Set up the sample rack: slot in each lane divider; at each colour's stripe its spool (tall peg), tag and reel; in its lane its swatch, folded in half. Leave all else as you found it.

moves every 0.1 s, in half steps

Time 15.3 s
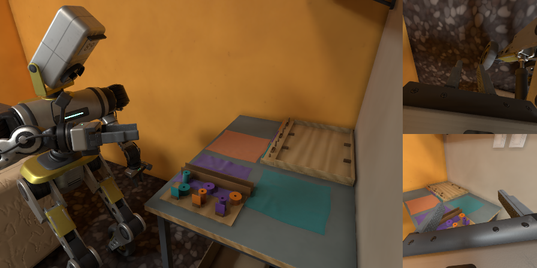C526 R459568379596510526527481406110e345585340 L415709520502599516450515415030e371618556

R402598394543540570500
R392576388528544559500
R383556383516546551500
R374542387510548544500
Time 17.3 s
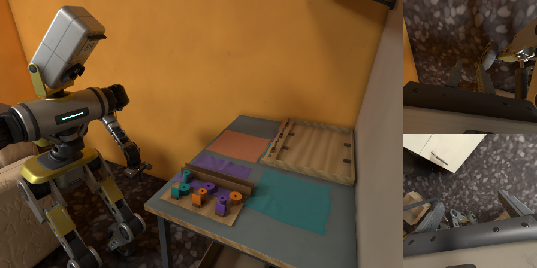C526 R338597340515595474410501455110e275581381 L415709520502599516450515415030e371618556

R461504516508512506500e491504522
R471502515506510504500e493504516
R482502509504506504500
R490502506
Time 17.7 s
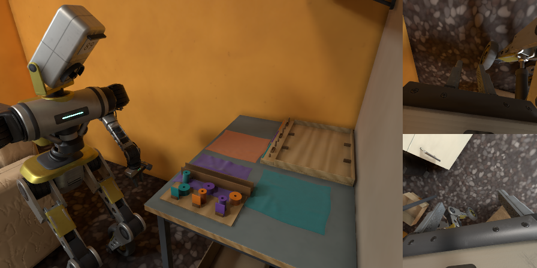C526 R333598342510597476408500461110e273582385 L415709520502599516450515415030e371618556

hold
hold
hold
B500500502
B500500506
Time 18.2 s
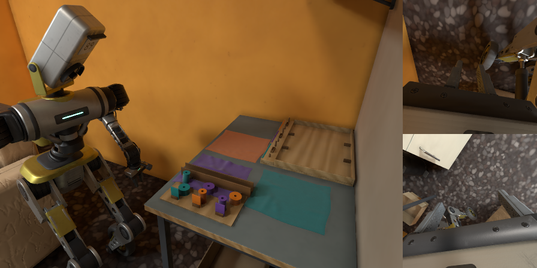C526 R333598342510597476408500461110e273582385 L415709520502599516450515415030e371618556

B500500512
B500500519
B500500526
R502500500 B500500532
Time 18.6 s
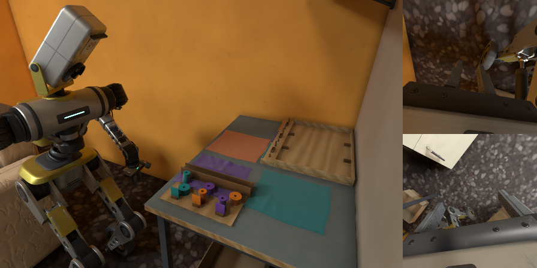C526 R341598341512597477411500455110e278582380 L411709523501599516455515412030e366618556

B500500538
B500500543
B500500549
B500500554
